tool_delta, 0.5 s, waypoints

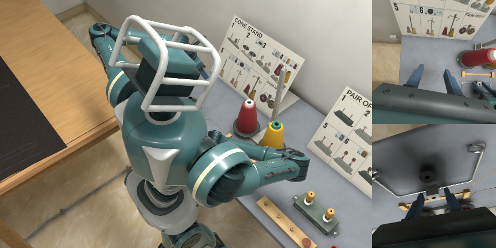R 115 1246 832, 38 88 29, -60 0 80, 50. L 3 1044 1115, 38 90 19, 47 -1 -88, 50. Base. Camera 1271, -5 78 63, 100 6 0

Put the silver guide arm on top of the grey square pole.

R501500501500500500464 L500500500 B500500500
